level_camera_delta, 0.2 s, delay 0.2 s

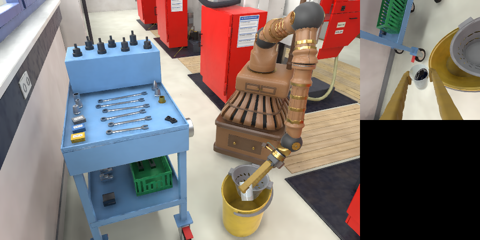R 317 983 923, -63 76 -18, 54 59 60, 64. Camera 1393, -1 53 85, 100 2 0

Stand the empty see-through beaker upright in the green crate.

R490503493479523496480
